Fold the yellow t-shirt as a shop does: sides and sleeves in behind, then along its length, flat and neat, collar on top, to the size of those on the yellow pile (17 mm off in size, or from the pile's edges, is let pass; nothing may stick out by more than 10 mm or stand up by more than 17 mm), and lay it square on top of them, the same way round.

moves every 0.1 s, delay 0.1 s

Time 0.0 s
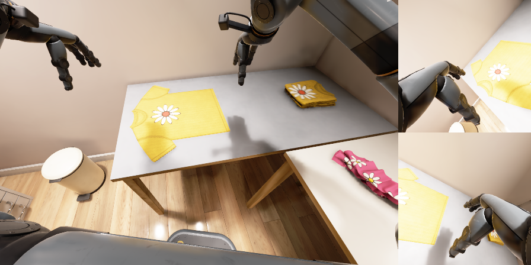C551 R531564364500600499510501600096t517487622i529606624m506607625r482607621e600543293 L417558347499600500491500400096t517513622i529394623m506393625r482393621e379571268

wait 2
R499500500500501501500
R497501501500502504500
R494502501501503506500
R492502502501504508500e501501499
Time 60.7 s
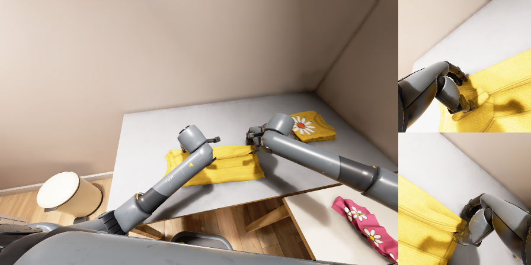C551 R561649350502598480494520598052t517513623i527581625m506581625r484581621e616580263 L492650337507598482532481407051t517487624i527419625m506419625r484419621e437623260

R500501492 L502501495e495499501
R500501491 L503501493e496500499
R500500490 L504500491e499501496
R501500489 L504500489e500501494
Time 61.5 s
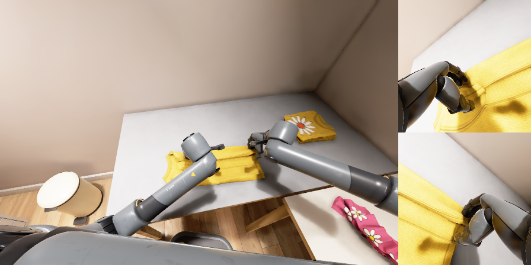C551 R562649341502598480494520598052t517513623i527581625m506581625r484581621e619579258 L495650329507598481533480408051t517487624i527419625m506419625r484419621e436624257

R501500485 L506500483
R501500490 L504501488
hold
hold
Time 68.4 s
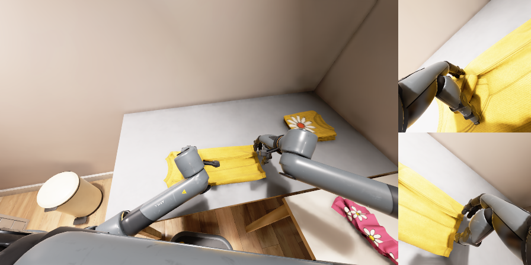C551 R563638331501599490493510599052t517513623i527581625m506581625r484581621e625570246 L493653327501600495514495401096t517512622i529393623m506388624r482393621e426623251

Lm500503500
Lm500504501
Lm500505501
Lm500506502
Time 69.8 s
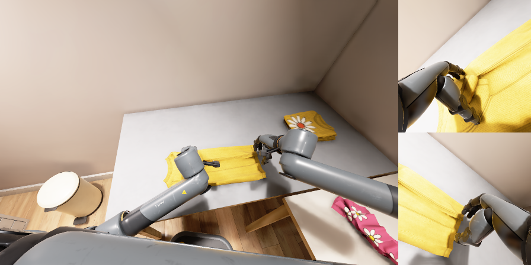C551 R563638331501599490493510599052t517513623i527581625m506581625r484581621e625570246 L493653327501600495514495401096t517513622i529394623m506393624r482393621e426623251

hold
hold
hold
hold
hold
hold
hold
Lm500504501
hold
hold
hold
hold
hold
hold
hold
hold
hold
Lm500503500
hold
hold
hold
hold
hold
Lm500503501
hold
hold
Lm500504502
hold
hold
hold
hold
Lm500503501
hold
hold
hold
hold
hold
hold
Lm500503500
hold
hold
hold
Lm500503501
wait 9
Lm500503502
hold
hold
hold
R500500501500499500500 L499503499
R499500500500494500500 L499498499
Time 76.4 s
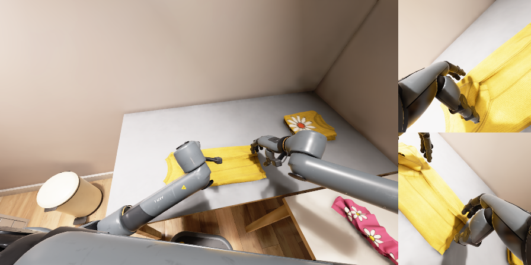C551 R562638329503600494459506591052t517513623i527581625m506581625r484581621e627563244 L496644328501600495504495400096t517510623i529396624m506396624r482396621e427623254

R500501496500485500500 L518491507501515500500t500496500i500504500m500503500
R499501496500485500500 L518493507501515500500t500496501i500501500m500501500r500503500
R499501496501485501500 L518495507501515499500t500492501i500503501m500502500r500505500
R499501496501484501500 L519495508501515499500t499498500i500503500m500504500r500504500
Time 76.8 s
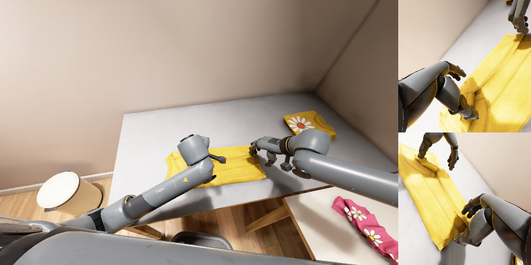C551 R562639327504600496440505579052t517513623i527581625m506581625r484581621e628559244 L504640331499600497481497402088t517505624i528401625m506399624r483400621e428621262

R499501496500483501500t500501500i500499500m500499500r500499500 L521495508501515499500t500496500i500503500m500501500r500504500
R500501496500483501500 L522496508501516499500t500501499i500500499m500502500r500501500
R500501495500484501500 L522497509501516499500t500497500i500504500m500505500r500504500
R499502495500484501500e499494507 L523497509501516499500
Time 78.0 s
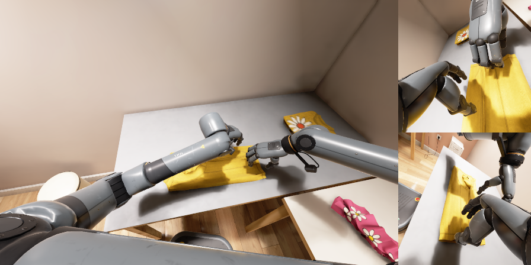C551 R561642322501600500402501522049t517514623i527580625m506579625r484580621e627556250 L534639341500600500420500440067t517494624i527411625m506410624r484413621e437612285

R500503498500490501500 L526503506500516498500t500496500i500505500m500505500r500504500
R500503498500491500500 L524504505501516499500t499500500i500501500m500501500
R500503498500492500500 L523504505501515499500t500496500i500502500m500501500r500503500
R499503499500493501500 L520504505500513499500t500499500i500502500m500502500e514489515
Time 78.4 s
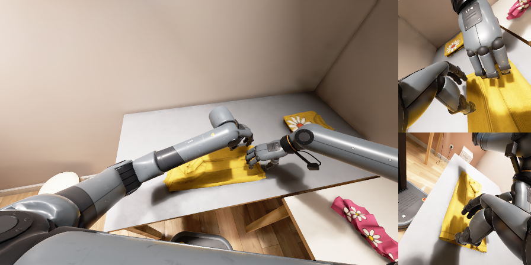C551 R561643321500600500400500507049t517514623i526579625m506579625r485579621e626559252 L545641344501600500408501462059t517491624i527416625m506415624r484417621e444607292

R499504498500494501500 L518504504500512499500i500501500m500501500r500503500e510486517
R500504499500494500500 L515505503500510499500t500495500i500504500m500503500e507483517
R500504499500494500500 L513506503500508499500t500497500i500503500m500504500r500502500e506483515
R499505498500494500500 L511507503500507499500t500497500i500502500m500501500e508488510
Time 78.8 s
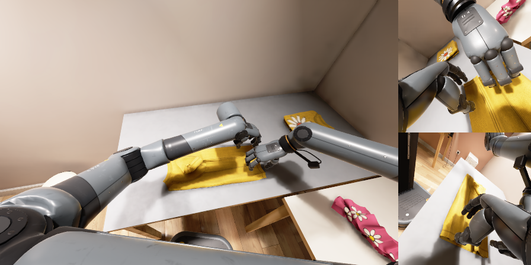C551 R560644321499600500400499497049t517514623i526579625m506579625r485579621e625560254 L552642345502600500403502478053t517487624i527419625m506417625r484420621e449600299

R500505499500495501500 L510507502500507499500t500493500i500504500m500503500r500501500
R501505500500496501500 L509508501500506500500t499500500i500501500m500501500
R500506499499497500500 L507509500500504500500t500496500i500503500m500502500
R499504499499498500500e499500504 L504506500500502500500t500502500i500499500
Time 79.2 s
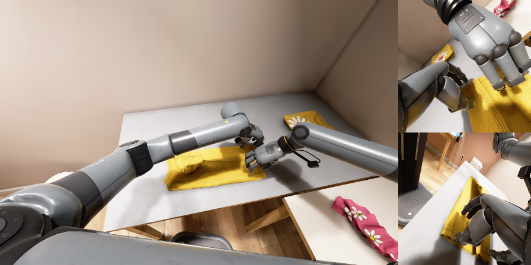C551 R560646320498600500401498490049t517514623i526579625m506579625r485579621e625562255 L557646346502600500401502487046t517484624i526422625m506420625r485420621e453596303

R500501500500499500500 Lt500502500m500501500
Lm500501500
hold
R499501500 L500501500
R497506500 L500507499
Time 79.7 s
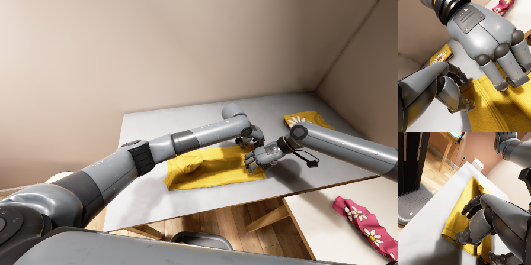C551 R560647320498600500401498489049t517514623i526579625m506579625r485579621e624562256 L557647346502600500401502488048t517485624i526422625m506421625r485421621e455596303

R496512499 L499513499
R497514499 L499515499
R498512500 L499513499
R500509500 L500509500
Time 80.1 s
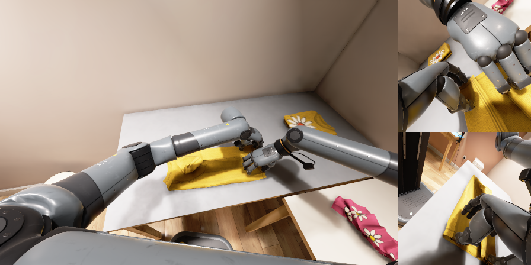C551 R559651320498600500401498489049t517514623i526579625m506579625r485579621e624565257 L557651346502600500401502488048t517485624i526421625m506421625r485421621e455597301

R500506500 L500506501
L500503500
hold
hold
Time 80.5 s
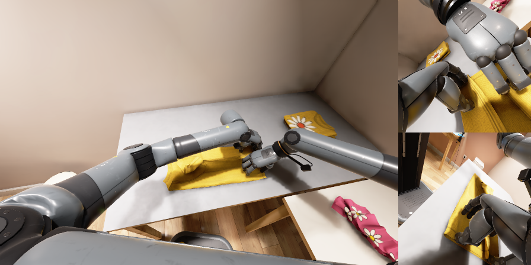C551 R559653320498600500401498489049t517514623i526579625m506579625r485579621e623567258 L557654346502600500401502488048t517486624i526421625m506421625r485421621e456598301

hold
R499501500t500502500i500499500r500495500 L498502500t500498500i500501500r500505500
R498502499t500506500i500497500m500498500r501494500 L497502500t500493500i500503500m500502500r501506500
R497502499t500510499i500495499m500497499 L497502500t501490499i500506500m500503500
R497501499t500511499i500494500m500497500r500497500 L497502500t501489498i499507499m500504499r500504500
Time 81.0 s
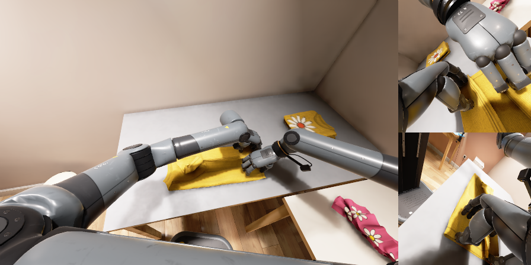C551 R559653320498600500401498489045t517516623i526577625m506578624r485575621e623567258 L557654346502600500401502488044t517482624i526423625m506422625r485425621e455598301

R497501500t501510499i500494500m500496500r500497500 L497502500t501490498i499507499m500505499r500504500
R497501500t501507499i500495500m500496500r500496500 L496502500t500493499i500505499m500504500r500504500
R497501500t500506499i500495499m500495499r500496500 Lt500495499i500504499m500504500r500504500
R497501499t500505499i500495499r500496500 L497501500t500496500i500504500m500503500r500503500
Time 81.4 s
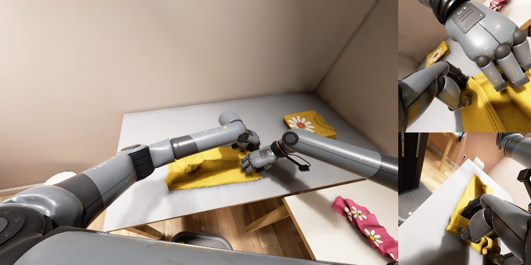C551 R557653320498600500401498489029t517527622i526571624m506573624r485571621e623567258 L555654346502600500401502488027t517472622i526430624m506427624r485430621e454599301

R498501499t500504500m500497500r500496500 L497501500t500496500m500503500r500503500
R498501500t500503500i500497500m500497500 L497501500i500503500m500503500
R497501500t500503500i500497500r500497500 L497501500t500496499i500504499m500503500r500503500
R497501500t500504499i500497500m500497500 L496501500t500496499m500503500r500503500
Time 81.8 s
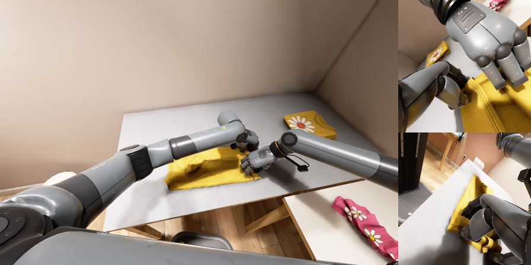C551 R556654320498600500401498489021t517531622i525567624m506569623r486566621e623567258 L554654346502600500401502488020t517468622i525433624m506431624r486433621e453599301

R497501500i500497500r500497500 L496501500i500503500m500503500r500503500
R497501500t500504499m500498500 L497501500i500502500
R497500500i500497500m500498500r500497500 L497501500t500498500i500502500m500502500r500502500
R497500500m500498500 L497501500i500502500r500502500
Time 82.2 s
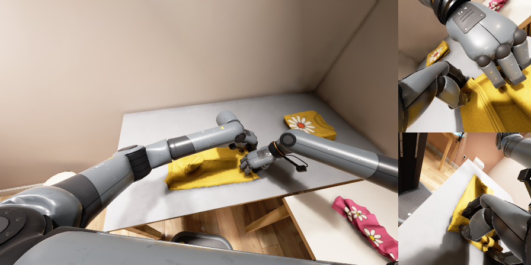C551 R555654319498600500401498489014t517534621i525563624m506566623r486563621e623568259 L553654346502600500401502488013t518465621i525436623m506434624r486436621e452599300

Rt501502500 Lt500498500i500503500m500502500
R498501500t501503500i500498500m500498500r500498500 L499501499t500498500m500502500r500502500
Lt500498500i500503500m500502500r500502500
Rt500503500i500498500r500498500 Lt500498500m500502500r500502500
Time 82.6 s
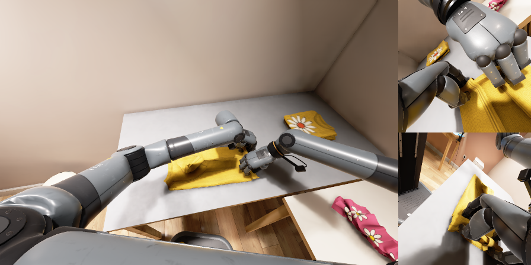C551 R554654319498600500401498489010t517536621i525561624m506564623r486561621e622568259 L552654346502600500401502488010t517463621i525438624m506436624r486438621e451599300

Rt500504499m500498500r500498500 Lt500497499i500503499m500502500r500502500
Ri500498499 Li500503499m500502500r500502500
Ri500497499m500498500r500498500 Li500503499m500502500
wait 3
Rt501504499m500499500
hold
Lt501497500
R500499500 L499500500
R500496500500500499500 L499497500500500501500i500503500r500501500
R500493500m500499500 L500493500t500496499
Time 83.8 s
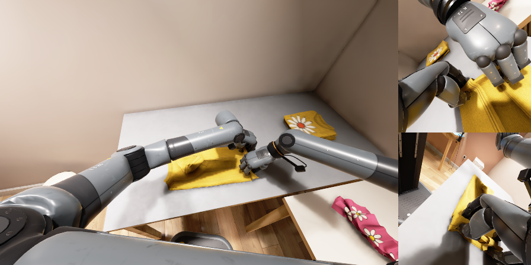C551 R554653319498600500401498489007t517537621i525560623m506562624r486558621e623568259 L552654345502600500401502488007t517462622i525439623m506438624r486441621e451599300

R499491500500500499500 L500490500500501501500i500504499m500502499r500502500
R498489500500500499500 L499488500i500504499m500503500
R498487500r500499500 L499487500500500501500
R498485500m500499500 L498486500
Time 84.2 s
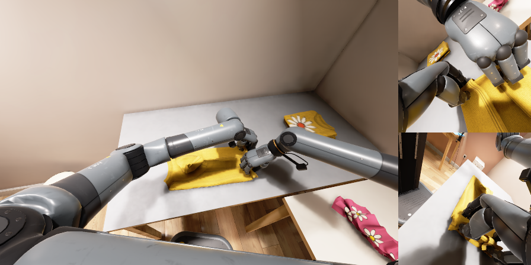C551 R554650319500600500401500489007t518537621i525560623m506561624r486558621e623566258 L552650345500600500401500489006t517462622i525440624m506438624r487443621e450598301

R497484500 L496484499t501495499i500504499m500502499r500501500
R494482499 L495481499m500502499
R492480499 L493479499i500505499
R491478499e502488500 L491478499
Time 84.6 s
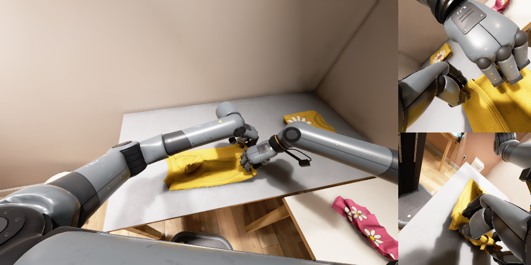C551 R552643319500600500401500489007t518537621i525560623m506561624r487557621e624563258 L550644345500600500401500489006t517462622i525440624m506439624r487444621e448597302

R490478499e501488502 L489479498t500494498m500502499r500501500
R489480498 L488480499m500503499
R488482498500500499500 L488481498
R487482499 L488482498
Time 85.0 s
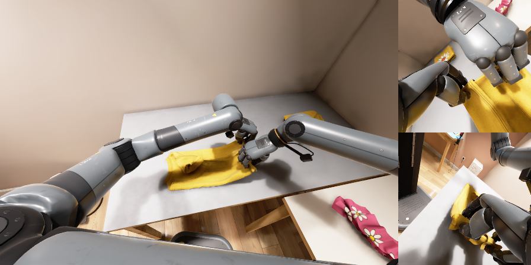C551 R548634318500600500401500489007t518537621i525560623m506561624r487557621e624558259 L546635345500600500401500489006t517462622i525441624m506440624r487444621e443595304

R486482499 L486483498500500499500
R484483499 L485483498
R483484498500500499500 L484484499500500499500
R483486498 L483486498500501499500
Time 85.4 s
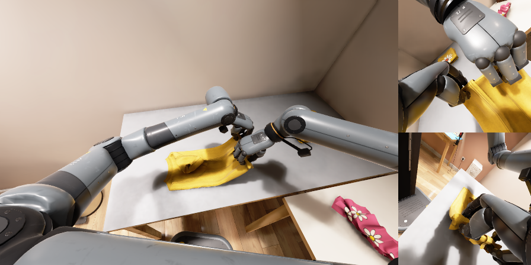C551 R542626318501600500401501489007t518537621i525560623m506561624r487557621e623557260 L540627344501600500401501488005t517462622i525441624m506440624r487444621e437594304

R482487498500500498500 L482487498
R481489498 L481489498500500499500
R480490498500500499500 L480490498
R479491497501500499500 L479491497500500499500
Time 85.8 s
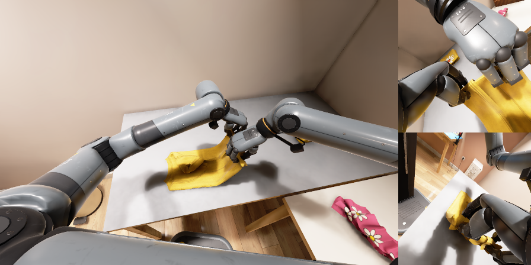C551 R534620317503600500401503489007t518537621i525560623m506561624r487557621e622557265 L532621343503600501401503489005t517462622i525441624m506440624r487444621e430594303

R478491497501500499500 L478491497500500498500
R477492497500500498500 L477492497
R476493498 L476493498499500499500
R475495498500500499500 L475495498499500498500
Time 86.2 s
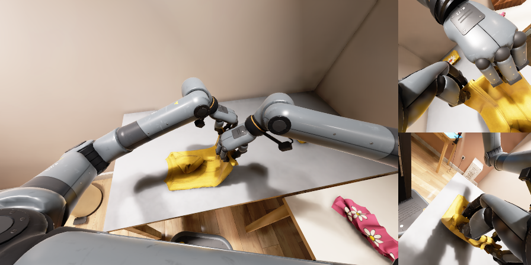C551 R525617316506600501401506489007t518537621i525560623m506561624r487557621e619559271 L523617342505600501401505489005t517462622i525441624m506440624r487444621e421594300

R476496497501500498500e488502518 L475497498500500498500
R476498497e487502518 L476498497
R476500497500500499500 L477500497500500498500
R476502498500500498500 L477503497
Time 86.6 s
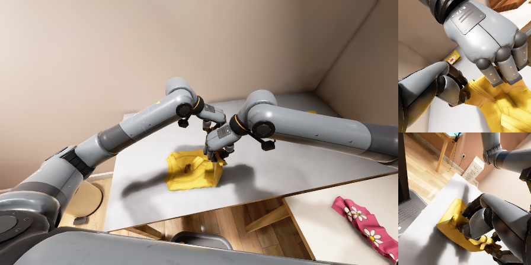C551 R515615315508600501401508489007t518537621i525560623m506561624r487557621e613560279 L512616341508600501401508488005t517462622i525441624m506440624r487444621e413594294

R476504498 L476504498500500498500
R476506498501500498500 L476506498500501498500
R476508497 L476508498500501498500
R477508497501500498500 L477508498500500498500
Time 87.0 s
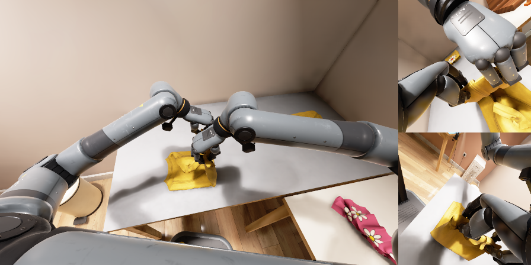C551 R504617314511599501401511489007t518537621i525560623m506561624r487557621e606564286 L502618340511599501401511489005t517462622i525441624m506440624r487444621e404594287

R478509497 L478509498
R479511498500500498500 L478511498500500499500
R479513498 L479513498500500498500
R480516499501500499500 L480516498500500498500e486498483
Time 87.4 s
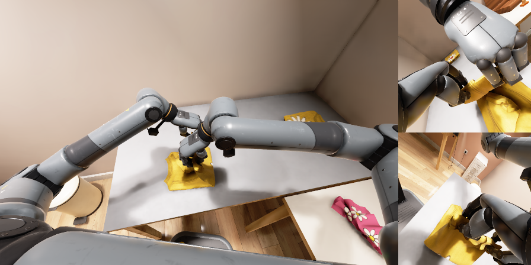C551 R495621313514599502402514489007t518537621i525560623m506561624r487557621e597567293 L493622339513599501402513489005t517462622i525441624m506440624r487444621e398594280

R480518498501500498500 L481519499500500498500
R482520498 L482521499500500498500
R484521498500500499500 L484522499
R486521498500500499500 L486521499500500499500
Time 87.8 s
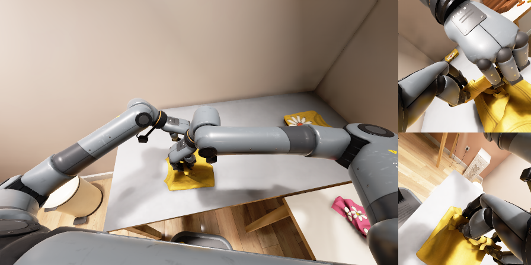C551 R486629312517599502402517489007t518537621i525560623m506561624r487557621e589572297 L484630338517599501402517489005t517462622i525441624m506440624r487444621e393594273

R489520499501500499500 L489519499
R491519499501500499500 L490519499500500499500
R492518499 L492518499
R493518499e491504502 L493518499501500499500
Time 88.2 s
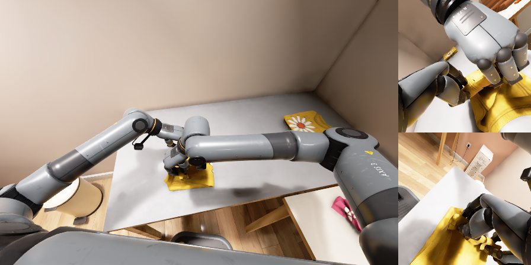C551 R481638311519598502403519489007t518537621i525560623m506561624r487557621e583577298 L479638337518598501402518489005t517462622i525441624m506440624r487444621e391595268

R494517499500500499500e492505501 L495517499
R496514499e494506500 L497514499500500499500
R499508499 L498508500
hold
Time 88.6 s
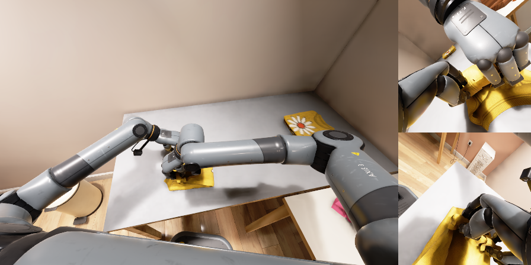C551 R478645311520598502403520489007t518537621i525560623m506561624r487557621e579579298 L477646337520598502403520489005t517462622i525441624m506440624r487444621e392597265

hold
hold
hold
R497503500 L498503499
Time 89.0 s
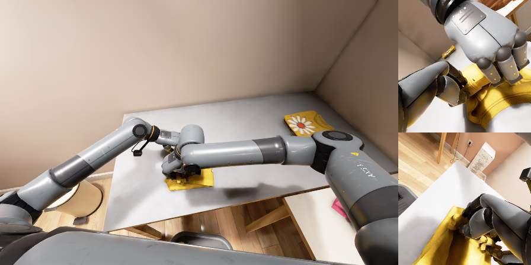C551 R479645311520598502403520489007t518537621i525560623m506561624r487557621e579579298 L476646337520598502403520489005t517462622i525441624m506440624r487444621e392597265

R495506499 L496506499
R495507498 L495507499
R496505499 L496506499
R497503499t500504499 L497504499
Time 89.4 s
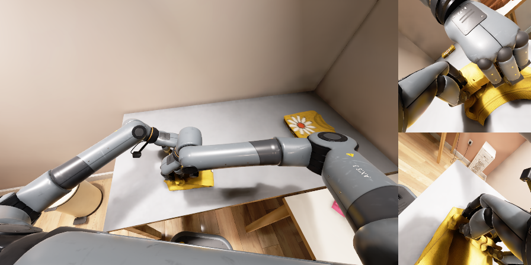C551 R477648310520598502403520489007t518537621i525560623m506561624r487557621e577580298 L475648337520598502403520489005t517462622i525441624m506440624r487444621e391597264

R498502499 L498502499
L498501500t501496499i500504499m500502500r500499500
R499501500m500499499 Lt500503501i500499500m500499500r500495500
Rt500500501i500499500m500501500r500503500 L499500500t500512501i501492500m500493500r499492499
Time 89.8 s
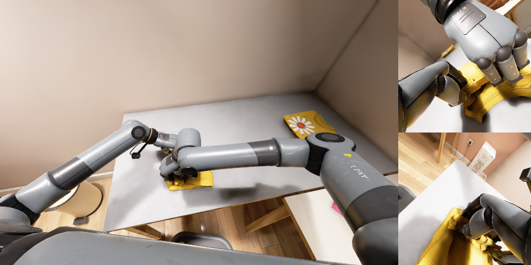C551 R476648310520598502403520489007t517537622i525560623m506561624r487557621e576581298 L474649336520598502403520489006t517462622i525440625m506440624r487444621e391597264

R499500500t500493501i500504501m500504500r499507500 Lt500512501i501491500m500492500r499492499
Rt500489502i501507501m500506501r499509500 Lt500510500m500493500r499491500
Rt500489501i501508501m500505501r499508500 Lt500504500i500497500m500497500
Lt500501500
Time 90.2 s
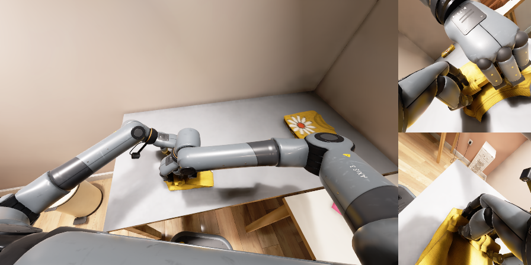C551 R476649310520598502403520489019t517530623i525565624m506566624r486565621e576581298 L474649336520598502403520489026t517475623i525432625m506432624r486434621e391597264

Ri500502500 Lr500499500
Rt500499500m500501500
Rt500498500i500501500m500503500r500502500 Lt500503500i500497500m500497500r500497500
R500499500500500501500t500494500i501506500m500507500r499507500 L500499500500500501500t500506500i501494500m500494500r499493500
Rt500498500i500502500m500503500r500503500 Lt500503500i500497500m500497500r500497500
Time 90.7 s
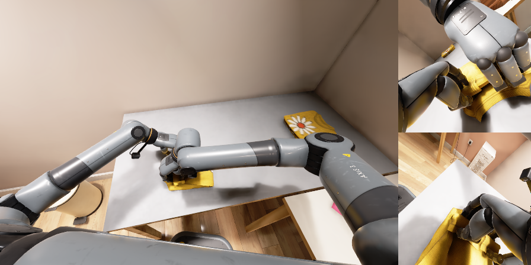C551 R476649310520598502403520489027t517525623i525568625m506568625r486568621e576581298 L474649336520598502403520489028t517475623i526431624m506431624r485431621e391597264

R500499500500500502500t500494500i501506500m500506500r499506500 L500499500500500502500t500507500i501494500m500493500r499494500
R500498499500500503500t500498500i500502500m500502500r500502500 L500499499500500503500t500503500i500498500m500498500r500498500
R500498499500500503500t500492500i501507500m500507500r499507500 L500498499499500503500t500508500i501492500m500493500r499493500
R501499500500500502500t500490500i501509500m500509500r499509500 Lt500508500i501492500m500492500r499492500
